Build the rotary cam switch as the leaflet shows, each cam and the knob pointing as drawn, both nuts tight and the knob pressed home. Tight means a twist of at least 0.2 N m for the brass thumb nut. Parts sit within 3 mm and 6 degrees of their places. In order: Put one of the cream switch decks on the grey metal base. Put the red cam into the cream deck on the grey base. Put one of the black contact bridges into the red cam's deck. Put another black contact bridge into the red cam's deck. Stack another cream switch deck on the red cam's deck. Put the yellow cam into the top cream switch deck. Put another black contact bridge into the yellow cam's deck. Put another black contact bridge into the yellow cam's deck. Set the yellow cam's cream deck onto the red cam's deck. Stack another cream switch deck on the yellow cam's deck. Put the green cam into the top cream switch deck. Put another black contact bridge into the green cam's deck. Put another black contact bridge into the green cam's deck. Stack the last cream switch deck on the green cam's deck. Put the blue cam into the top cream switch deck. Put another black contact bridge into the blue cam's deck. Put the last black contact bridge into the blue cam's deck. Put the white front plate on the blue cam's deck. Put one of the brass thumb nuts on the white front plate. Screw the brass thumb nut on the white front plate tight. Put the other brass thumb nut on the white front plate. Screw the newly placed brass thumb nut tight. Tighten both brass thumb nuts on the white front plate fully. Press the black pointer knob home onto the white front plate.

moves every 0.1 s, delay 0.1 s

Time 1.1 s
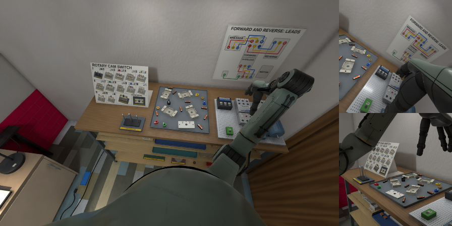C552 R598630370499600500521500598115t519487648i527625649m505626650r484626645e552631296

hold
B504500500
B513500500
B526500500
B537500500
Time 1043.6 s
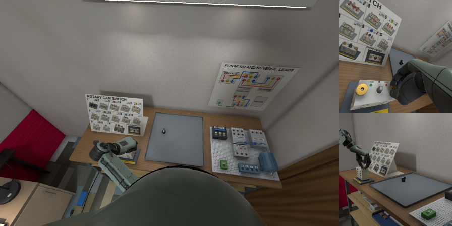C552 R432709340499600501566500575006t519545647i530570649m508570648r487551567e480662259

R501499502500509500500
R501499502499510500500
R501499502499510500500
R501499502500510500500
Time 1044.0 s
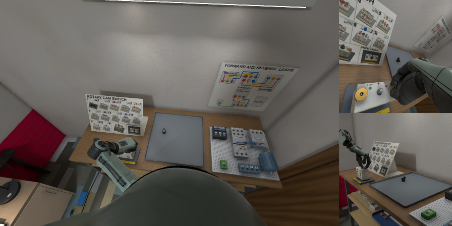C552 R432709340499600501575500566006t519545647i530570649m508570648r487551567e477661261

R501499502500510500500
R501499502500510500500
R502499502500509500500
R502499502500508500500
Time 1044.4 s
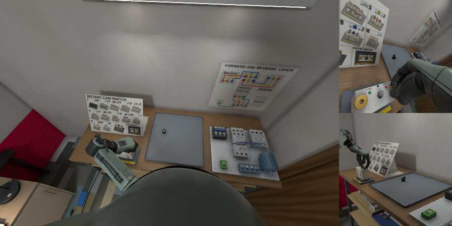C552 R432709340499600501585500552006t519545647i530570649m508571648r487551567e473659265

hold
hold
Rt504528488i498488496m499489496r500501500
Rt501510497i500496499m499496499r500501500
Rt500499500i500501500m500501500r500499500
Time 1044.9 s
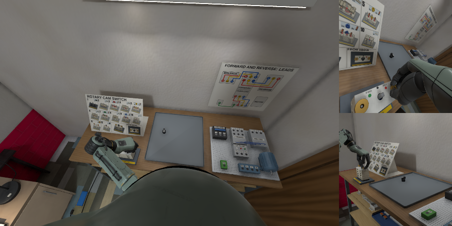C552 R432709340499600501588500548006t519545648i530570649m508571648r487551567e472659266

Rr500499500
Ri499501500
Rt500501500i500501500m500501500
Rt500500499i500503500m500503500
Rt501493499i500509500m500509500r500499503
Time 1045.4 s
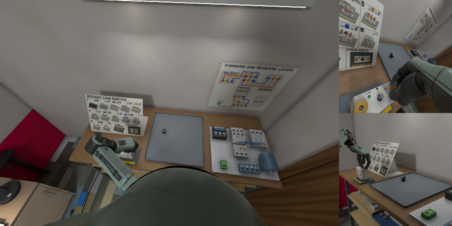C552 R432709340499600501588500548012t519541648i530571649m508572648r487551567e472659266

Rt501490500i500509501m500512501r500499506
Rt501490500m500508501r500498509
Rt500496501i501502500m500502501
Rm500498501r500499506
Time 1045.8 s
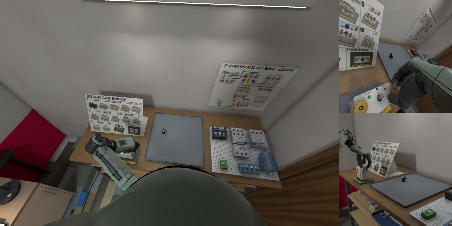C552 R433709340499600501588500548031t520532648i530580650m508583649r487549573e472659266

hold
hold
Rm500499500r500500501
hold
R499500499500495500500
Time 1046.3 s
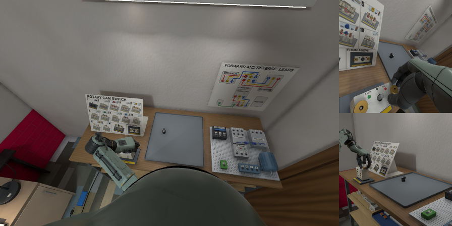C552 R433709340499600501588500548031t520531649i531581650m508581650r487548579e472659266

R499499499500490500500
R500499499500488500500
R501500499500488500500
R500500499500487500500
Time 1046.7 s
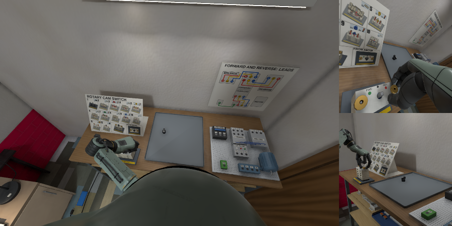C552 R432709340499600501581500558030t520531649i531581650m508581650r487548579e475660263

R500500499500487500500
R500500500500486500500
R500500500500486500500
R501500500500486500500
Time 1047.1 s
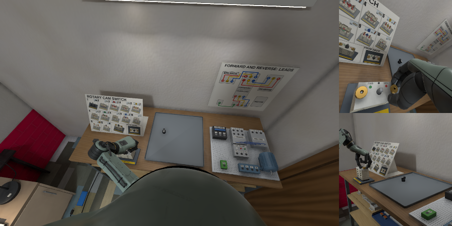C552 R432709340499600500568500574030t520531649i531581650m508581650r487548579e479661259

R501500499500485500500
R500499499501485500500
R500499500501484500500
R501500500500484501500
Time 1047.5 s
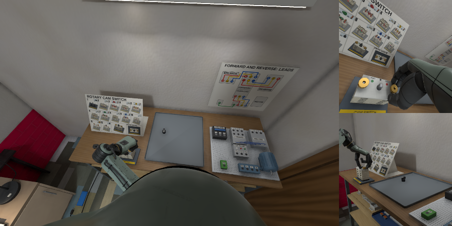C552 R432708340499600500547500589030t520531649i531581650m508581650r487548579e486663254

R501500500500484501500
R501500500500484500500
R501500499500484500500
R500499500501483501500
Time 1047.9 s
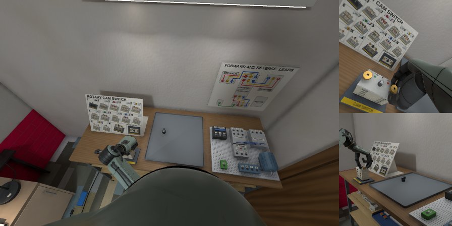C552 R432708340499600500526501597030t520531649i531581650m508581650r487548579e490664251

R500500500501483501500
R500500500500483500500
R501500500500483500500
R500500500500482501500
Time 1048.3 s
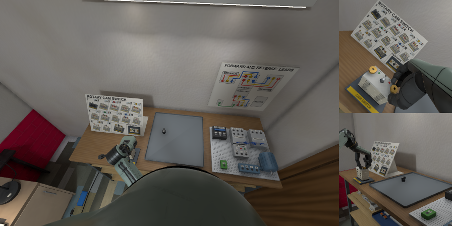C552 R432708340499600500500500600030t520531649i531581650m508581650r487548579e494664247

R501500499500482501500
R501500500500482500500
R501500500500482500500
R501500500500482500500
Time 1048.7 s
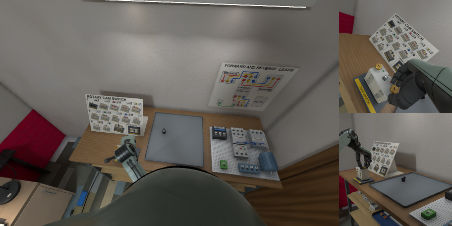C552 R432708340499600499472500596030t520531649i531581650m508581650r487548579e497664245

R500500500500482500500
R501500500500482501500
R501500500500482501500
R501500500500482500500
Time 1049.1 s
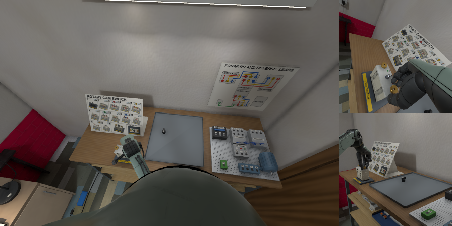C552 R432708340499600499446500584030t520531649i531581650m508581650r487548579e497664244

R500500500500482500500
R500500500500482500500
R500500501500482500500
R501500500499482500500
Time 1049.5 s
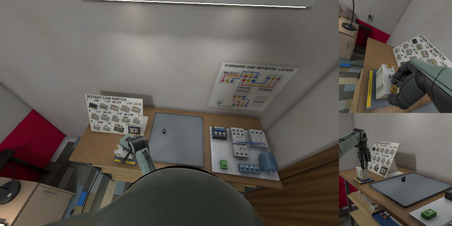C552 R432708340499600500423500563030t520531649i531581650m508581650r487548579e496664248

R501500500499482500500
R500499501500482500500
R500500500500482500500
R500500501500483500500
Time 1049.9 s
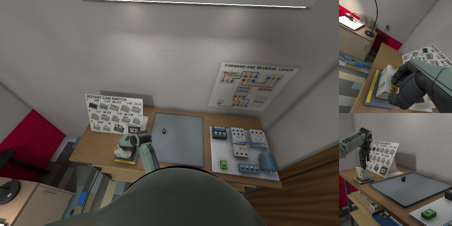C552 R432708340500600499409500542030t520531649i531581650m508581650r487548579e494664252

R501501501499483500500
R501500501499483500500
R500500500500483500500
R500500500500483500500
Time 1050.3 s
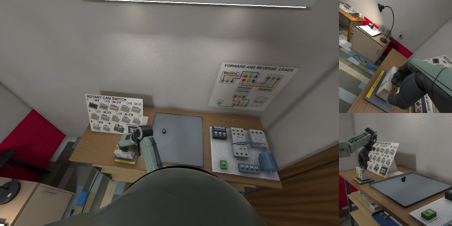C552 R432708340500600499401500516030t520531649i531581650m508581650r487548579e492663259

R500500500499483500500
R500501500499483499500
R500501501500484499500m500502500
R500501500500484500500
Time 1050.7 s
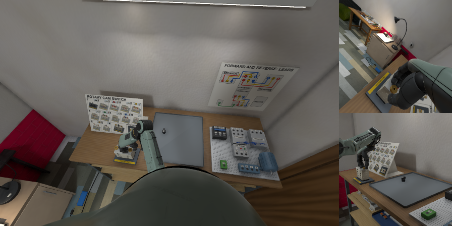C552 R432708340500600499400500490030t520531649i531581650m508579650r487548579e490661267

R500501500499484500500
R499500501499485499500m500503501
R499500501500485499500
R500500500500485500500m500500501
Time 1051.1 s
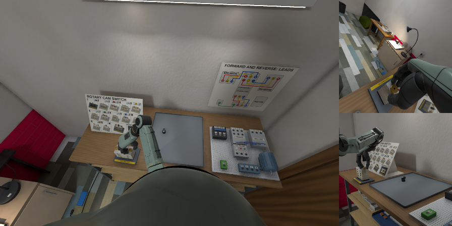C552 R432709340500600499406500466031t520531649i531581650m508581650r487548579e487659274

R500500500500486500500m500499500
R500500500500487500500
R500500500500487500500
R500500500499487499500
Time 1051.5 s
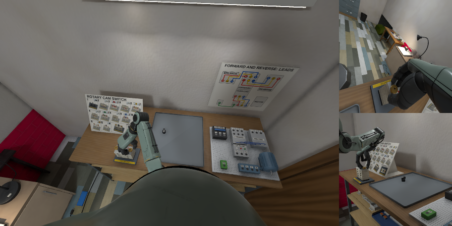C552 R432709340500600500416500446031t520531649i531581650m508581650r487548579e485657280

R500500501500487499500
R500500501500488500500
R500500500500489500500
R500500500500494500500
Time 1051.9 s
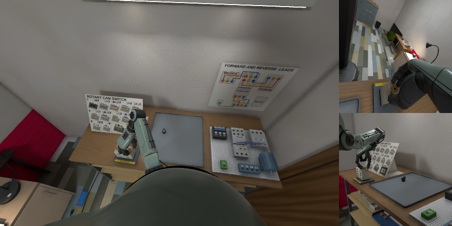C552 R432709340501600499428500431031t520531649i531581650m508581650r487548579e482655285

hold
R500499500500500500500
hold
Rt500502500m500498500
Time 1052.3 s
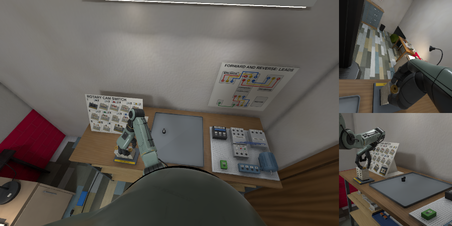C552 R432709340501600499432500427031t520531649i531581650m508581650r487548579e481654286

Rt500503499
Rt500507499i499498500m500497499r500500498
Rt500502500i500498500m500497500r500500501
Rt500503500i500495500m500495500r500500501
Rt500497500i500493500r500500501
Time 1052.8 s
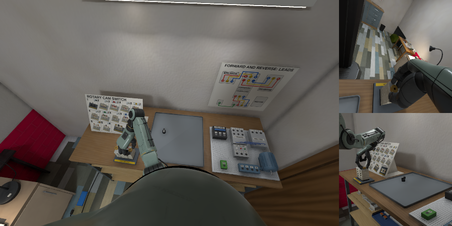C552 R432709340501600500432500427024t520536648i531579650m508577650r487548579e481654286

Ri500496500m500495500
Ri500496500m500500499
Rt500502500i499500500m500498499
Rt501510498i499497499m500495498r500501497
Rt501516496i499494498m500492497r500500496
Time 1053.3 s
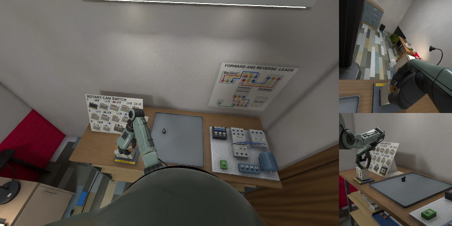C552 R432709340501600500432500427022t520534648i531574650m508575650r487548580e481654286

Rt501516496i499493498m500491497
Ri499492498m499491496r500500497
Rt500509498i499495499m499493498r500500497
R500500501500503500500r500500497
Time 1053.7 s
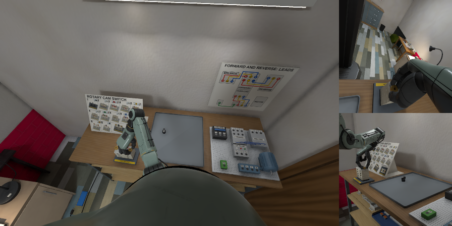C552 R432709340501600499432500427016t520538648i530573649m508574650r487548576e481654286

R500500501500506500500r500501497
R500500500500509500500m500493497r500501497
R500501500500510500500t500511497i499494498m500492497r500501497
R500501500500510500500t500510497i499495498m500493497r500501497
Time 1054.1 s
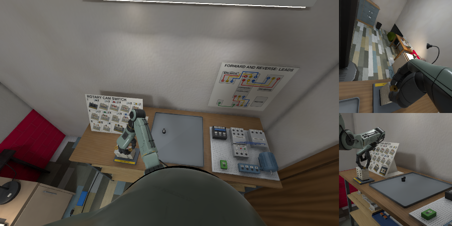C552 R432709340501600499426500433017t520538648i530573650m508574650r487549572e482655285

R500500500500510500500r500501497
R500500500500510500500t501512497m500492497r500501498
R501500500500510500500t501509498i500496499m500493497r500502498
R501500501500509500500
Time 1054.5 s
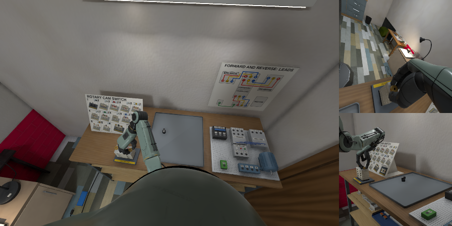C552 R432709340501600499417500445017t520538648i530572649m508574650r487551568e484657281

R501500500500507500500t501510497
R501500500500504500500t501512496i499495498m499491496
Rt501513496i499494498
Rt501514496i499493498m499490496
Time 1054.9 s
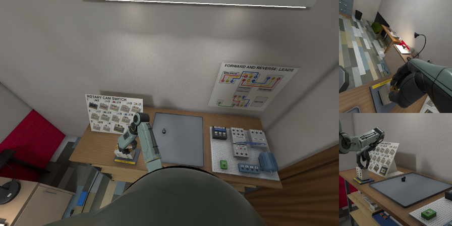C552 R432709340501600499411500454017t520538648i531572649m508575650r487552567e486658278

R500500500
R500500500500501500500
R501500500500504500500t501511497i499495498m500492497
R501500500500506500500t501509498i499497499m500493497
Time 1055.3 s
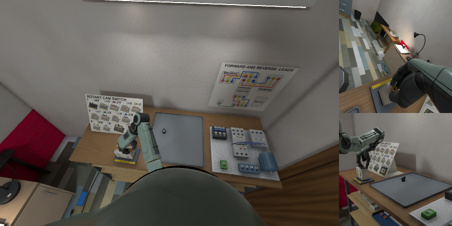C552 R432709340501600499411500455016t520538648i531572649m508574650r487552567e486658278

R501500500500508500500i499496499m500492497
R501500500501510500500t501511497
R501500500501510500500t501513496i499494498m499491496
R501500500500510500500t501514496i499493498m499490496
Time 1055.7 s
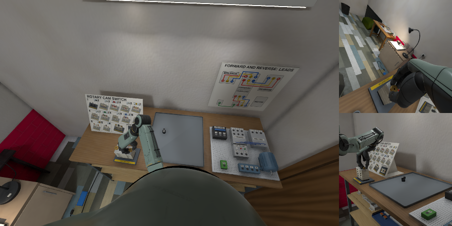C552 R432709340501600499405500467017t520538648i531572650m508575650r487552567e487659274

R501500500500510500500
R501500500500510500500
R501500500500509500500
R501500500500508500500
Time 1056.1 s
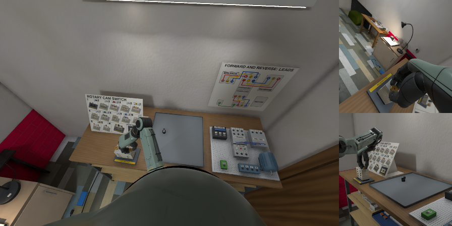C552 R432709340500600499402500482016t520538648i531572650m508575650r487552567e489661270

hold
hold
R501500500500504500500
R501500500500507500500
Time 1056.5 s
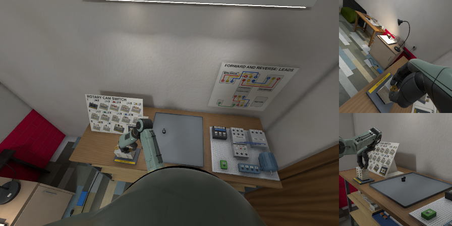C552 R432709340500600498401500488016t520538648i531572650m508574650r487552567e490661268

R501500500500508499500
R500500500501509499500
R500500500501510500500
R501500500500511500500
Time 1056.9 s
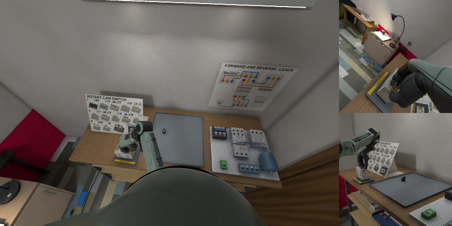C552 R432709340500600499400500501016t520538648i531572650m508574650r487552567e491662265

R501500500500510500500
R501500500500510500500
R501500500500509500500
R501500499500507500500
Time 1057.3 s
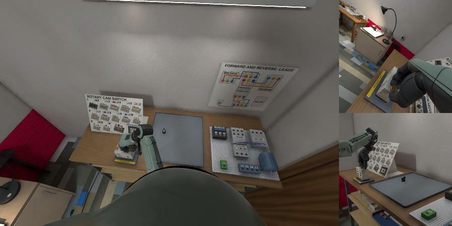C552 R432709340500600498401500517016t520538648i531572650m508574650r487552567e492663260

R501500500500504500500
hold
hold
R501500500500504500500t502513496
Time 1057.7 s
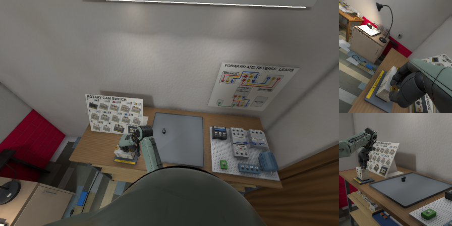C552 R432709340500600498402500522016t520538648i531572650m508575650r487552567e493663258

R501500500500507500500
R501500499501508499500
R500500499501509499500
R500500499500510500500
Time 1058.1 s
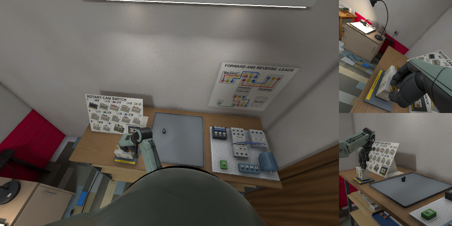C552 R432709340500600499405500532016t520538648i531572650m508574650r487552567e493664256

R501500499500510500500
R501500499500510500500
R500500499500510500500
R501500499500509500500
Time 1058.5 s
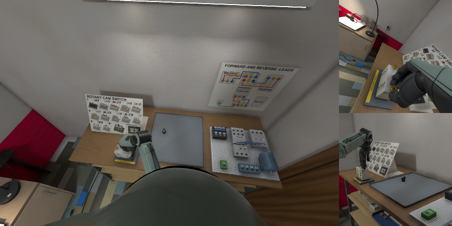C552 R432709340500600499411500546016t520538648i531572650m508574650r487552567e494664252

R501500499500508500500
hold
hold
hold
